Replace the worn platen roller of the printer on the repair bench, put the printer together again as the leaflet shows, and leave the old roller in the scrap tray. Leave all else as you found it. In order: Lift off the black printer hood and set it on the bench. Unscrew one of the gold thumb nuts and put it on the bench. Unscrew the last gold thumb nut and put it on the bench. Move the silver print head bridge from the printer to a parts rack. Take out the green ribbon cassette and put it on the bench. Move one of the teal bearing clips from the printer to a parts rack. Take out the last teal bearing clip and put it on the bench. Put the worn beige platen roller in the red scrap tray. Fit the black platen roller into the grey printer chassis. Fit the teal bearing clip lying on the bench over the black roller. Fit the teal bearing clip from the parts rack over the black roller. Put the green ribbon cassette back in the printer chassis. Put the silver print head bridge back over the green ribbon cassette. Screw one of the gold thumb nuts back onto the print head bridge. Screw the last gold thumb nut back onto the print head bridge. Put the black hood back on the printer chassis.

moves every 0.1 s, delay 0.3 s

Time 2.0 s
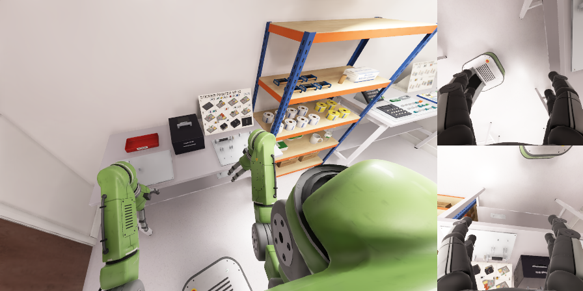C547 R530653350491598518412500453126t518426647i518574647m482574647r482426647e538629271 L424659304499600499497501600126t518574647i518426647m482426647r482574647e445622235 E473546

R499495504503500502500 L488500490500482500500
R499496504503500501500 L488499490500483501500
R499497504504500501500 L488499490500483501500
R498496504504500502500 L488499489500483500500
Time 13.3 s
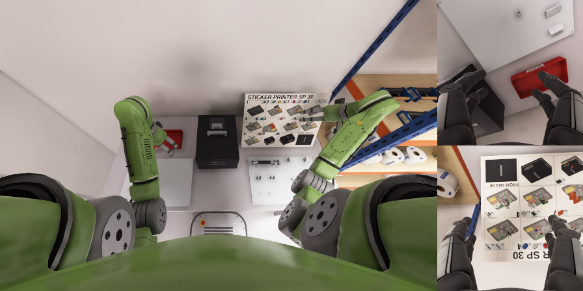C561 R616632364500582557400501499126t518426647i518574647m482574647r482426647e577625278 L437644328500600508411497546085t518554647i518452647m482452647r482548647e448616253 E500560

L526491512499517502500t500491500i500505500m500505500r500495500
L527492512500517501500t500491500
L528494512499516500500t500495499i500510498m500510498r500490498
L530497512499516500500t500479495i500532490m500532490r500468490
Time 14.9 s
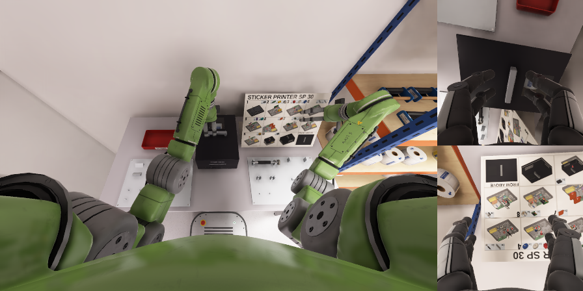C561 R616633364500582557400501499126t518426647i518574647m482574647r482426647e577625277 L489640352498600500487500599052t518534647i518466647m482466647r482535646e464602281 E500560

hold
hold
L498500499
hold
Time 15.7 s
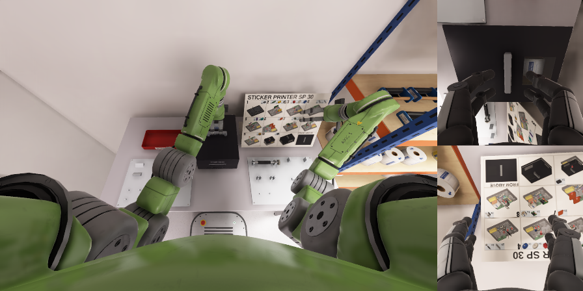C561 R616633364500582557400501499126t518426647i518574647m482574647r482426647e577625278 L496641354499600500499500600052t518534647i518466647m482466647r482535646e468600285 E500560

L499517497500500500500
L499518497
L499514497
L499507497
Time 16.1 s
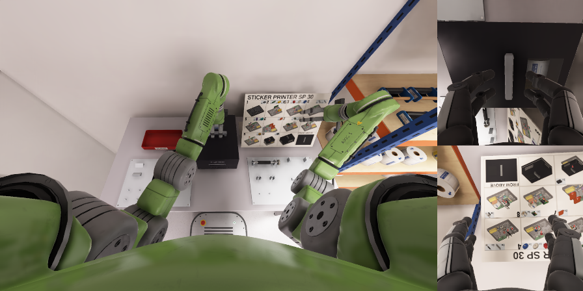C561 R616633364500582557400501499126t518426647i518574647m482574647r482426647e576625277 L496648353499600499499501600052t518534647i518466647m482466647r482535646e467604284 E500560

hold
L499499499
hold
Lt500495500i500505500m500505500r500495500
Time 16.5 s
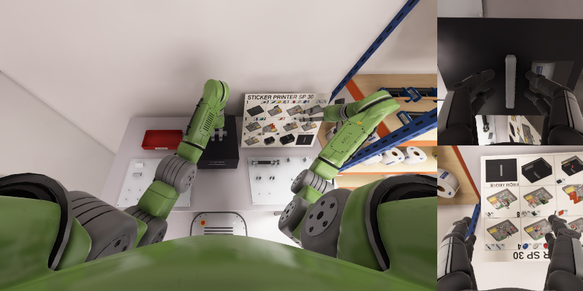C561 R616633364500582557400501499126t518426647i518574647m482574647r482426647e577625277 L496653353499600499499501600052t518534647i518466647m482466647r482535646e467608283 E500560

hold
Lt500495500i500505500m500505500
Lt500495500i500505500m500505500r500495500
Lt500495500i500505500m500505500
Lt500495500i500505500m500505500r500496500
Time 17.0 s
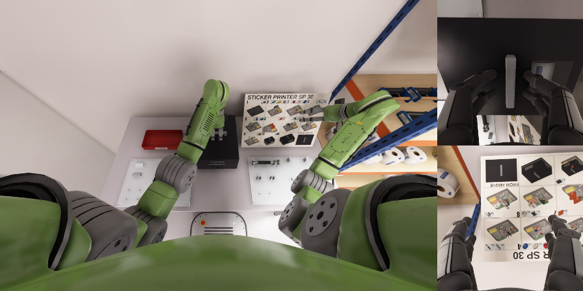C561 R616633364500582557400501499126t518426647i518574647m482574647r482426647e577625277 L496653353499600499499501600044t518530647i518469647m482469647r482531646e467608283 E500560

Lt500495500i500505500m500505500r500496500
Lt500495500i500505500m500505500r500496500
Lt500495500i500505500m500505500r500496500
Lt500495500i500505500m500505500r500496500
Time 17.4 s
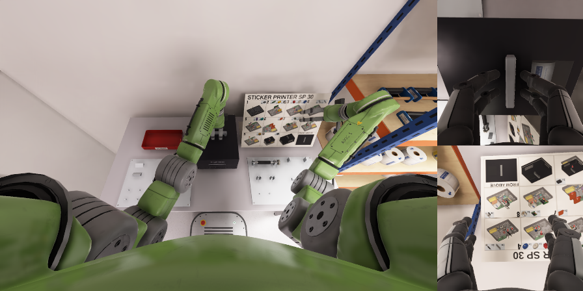C561 R616633364500582557400501499126t518426647i518574647m482574647r482426647e577625277 L496653353499600499499501600033t518524647i518475647m482475647r482526646e467608283 E500560

Lt500495500i500505500m500505500r500496500
Lt500495500i500505500m500505500r500496500
Lt500495500i500505500m500505500r500496500
Lt500500499i500505500m500505500r500496500
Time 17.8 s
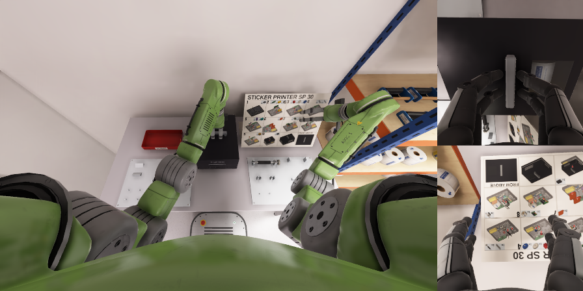C561 R616633364500582557400501499126t518426647i518574647m482574647r482426647e577625277 L496653353499600499499501600020t518517647i518481647m482481647r482521646e467608283 E500560

Lt500501500i500506500m500506500r500496501
Li500501499m500501499r500496500
Lm500500499r500495500
Lt500492497i500512495m500511495r500490496
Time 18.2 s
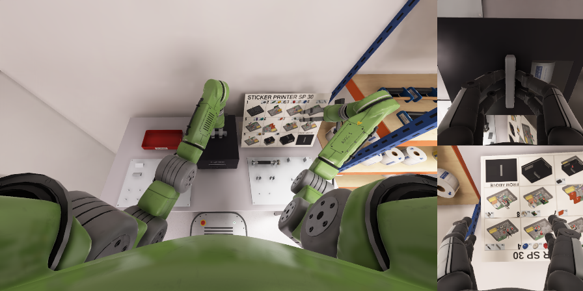C561 R616633364500582557400501499126t518426647i518574647m482574647r482426647e577625277 L496653353499600499499501600014t518515647i518485647m482486647r482517646e467608283 E500560

Lt500480490i500530485m500529485r500473486
Lt500471483i500543472m500542472r500460473
Lt500470481i500545468m500544468r500457470
L499496499t500470482i500544469m500543469
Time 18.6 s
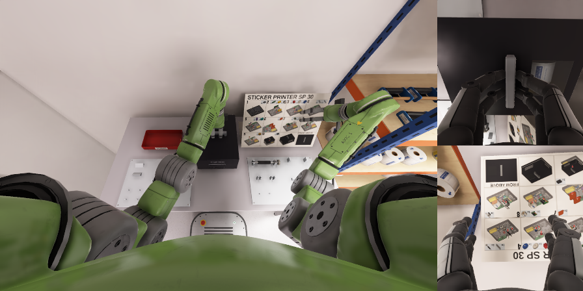C561 R616633364500582557400501499126t518426647i518574647m482574647r482426647e577625277 L496653353499600499499501600011t518514646i518487646m482487646r482514647e467608283 E500560

L499491499
L499486499i500543469
L498482499
L498484497
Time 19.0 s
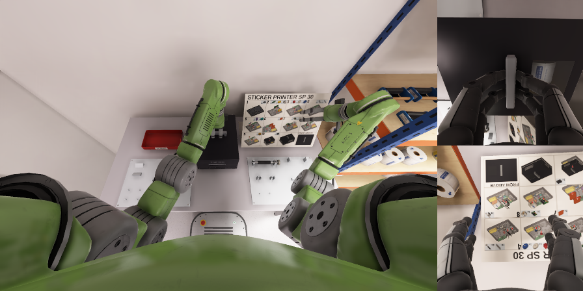C561 R616633364500582557400501499126t518426647i518574647m482574647r482426647e577625277 L496653353499600499499501600009t518513646i518488646m482489646r482514646e467608283 E500560

L499485497
L499484499
L499485500
L499486500
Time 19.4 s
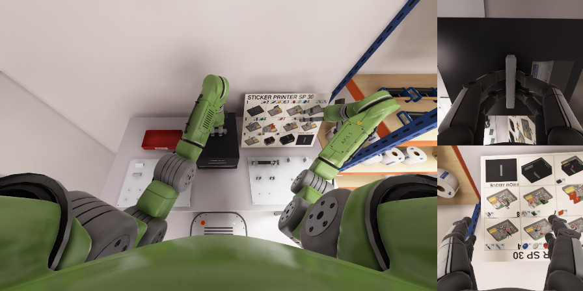C561 R616633363500582557400501499126t518426647i518574647m482574647r482426647e577625277 L496647352499600499499501600009t518513646i518488646m482489646r482514646e467605283 E500560

L499486499
L499488498
hold
hold
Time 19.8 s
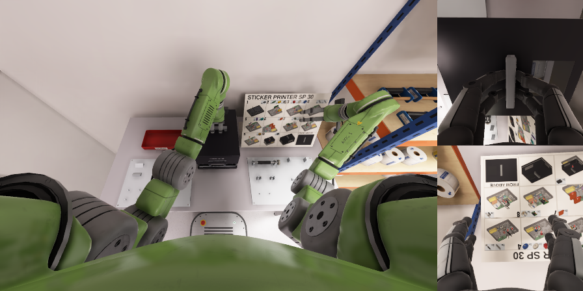C561 R616633363500582557400501499126t518426647i518574647m482574647r482426647e577625277 L496642353499600499499501600009t518513646i518488646m482489646r482514646e467602283 E500560

hold
hold
R499497499 L499496499
R499490498e501491501 L499489499e501489502
R499481498e501482501 L499480498e501480502
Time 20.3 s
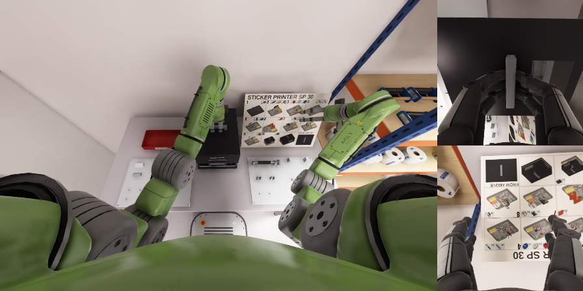C561 R616633363500582557400501499126t518426647i518574647m482574647r482426647e577625277 L496640353499600499499501600009t518513646i518488646m482489646r482514646e468600284 E500560

R499474498e501476501 L499472498e501474502
R499471498e502474502 L499470498e501473503
R499471498e502474502 L499471499e501473503
R499474499e501475502 L499473499e501474502
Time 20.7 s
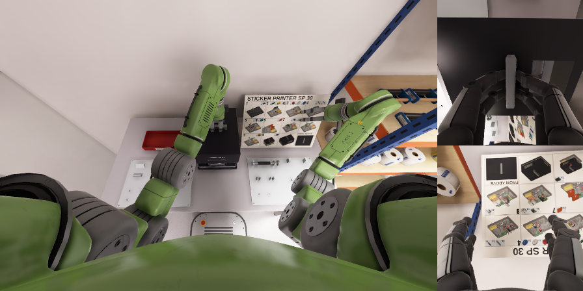C561 R616632363500582557400501499126t518426647i518574647m482574647r482426647e577625277 L496640353499600499499501600009t518513646i518488646m482489646r482514646e467599283 E500560

R499480499e500478500 L499479499e501478502
R499488499e499485499 L499487498e501486501
hold
hold
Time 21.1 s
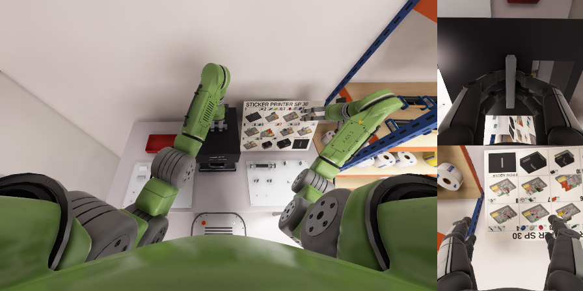C561 R616631363500582557400501499126t518426647i518574647m482574647r482426647e577625278 L496639353499600499499501600009t518513646i518488646m482489646r482514646e468599284 E500560

hold
hold
R496499498 L497497499
R485502497 L487497498
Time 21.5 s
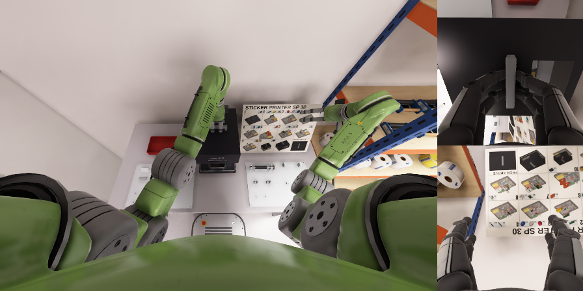C561 R616633363500583557400501499126t518426647i518574647m482574647r482426647e577625277 L496640353499600499499501600009t518513646i518488646m482489646r482514646e468600283 E500560

R474506496 L476497496
R467507495 L470498495i500544467r500458471
R465508495 L469498495
R465510496499499500500 L470498495
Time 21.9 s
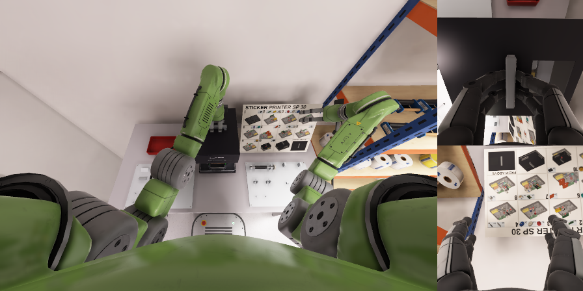C561 R613633363500582557400501499126t518426647i518574647m482574647r482426647e575626276 L494640352499600499499501600009t518513646i518488646m482489646r482514646e466600283 E500560

R467511496 L471497495
R468511497 L472497496
R468510498 L472497497
R468510497 L472498496e491503498
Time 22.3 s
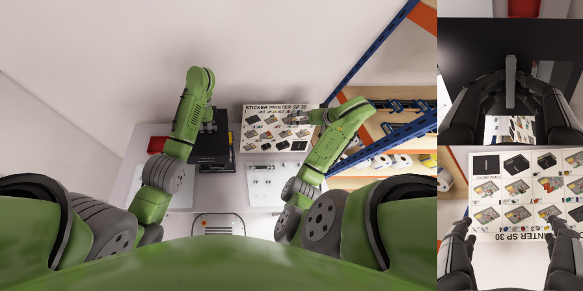C561 R601637362500583556400501499126t518426647i518574647m482574647r482426647e568631272 L483640351499600500499500600009t518513646i518488646m482489646r482514646e462600280 E500560

R467509496e486506490 L472498495
R467508496499500501500 L472498496
R468507497 L472496497e491502499
R468511497e488506490 L472499496
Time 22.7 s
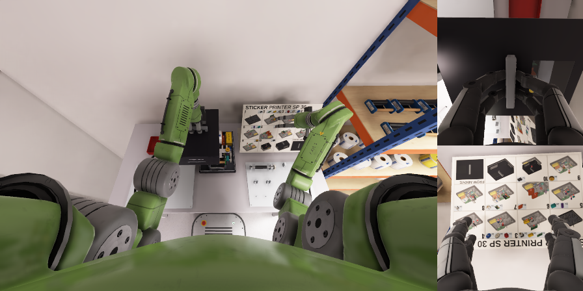C561 R587641361500583556400501499126t518426647i518574647m482574647r482426647e561634268 L471639350499600500499500600009t518513646i518488646m482489646r482514646e457600277 E500560

R468511497 L472499496
R468509497500500500500 L473497496
R467511496 L472500495e492505500
R467509496e491504492 L471497496
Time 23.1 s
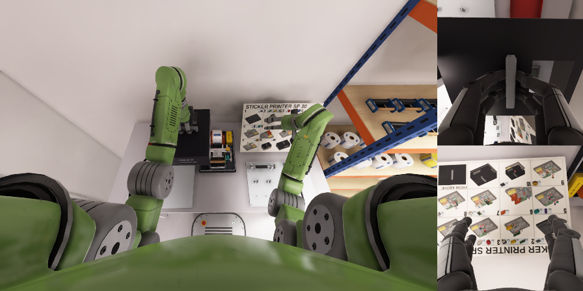C561 R574645360500584555400500499126t518426647i518574647m482574647r482426647e556636264 L460639349499600499499501600009t518513646i518488646m482489646r482514646e454601275 E500560

R469509496 L471498496
R469509496500499500500 L472496496
R470511495499499500500 L475499495
R481505497 L484497497
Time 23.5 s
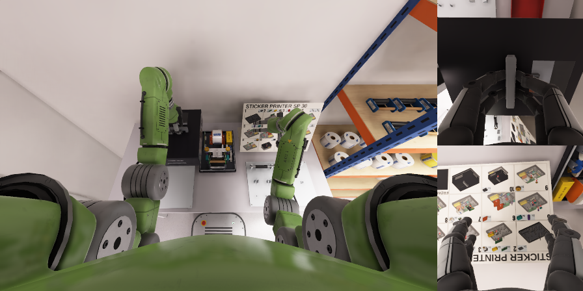C561 R561649359500584554400501499126t518426647i518574647m482574647r482426647e552637259 L448638347499600499499501600009t518513646i518488646m482489646r482514646e450601274 E500560

hold
R500500499
hold
hold
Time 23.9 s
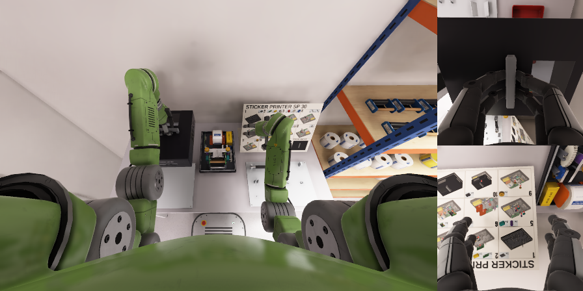C561 R550653358500584554400501499126t518426647i518574647m482574647r482426647e550639256 L439639346499600499499501600009t518513646i518488646m482489646r482514646e447601273 E500560

hold
R501499499
R502499499 L500497498
hold
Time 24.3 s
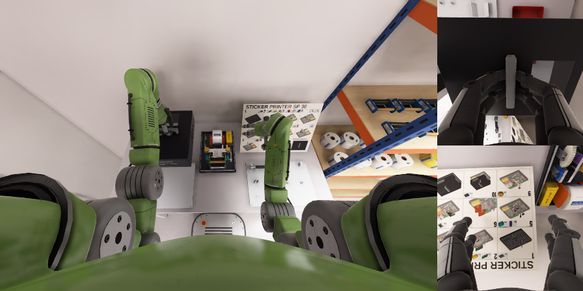C561 R550653358500584554400501499126t518426647i518574647m482574647r482426647e549639256 L439639346499600499499501600009t518513646i518488646m482489646r482514646e447601273 E500560

hold
hold
B496500500
B483500500
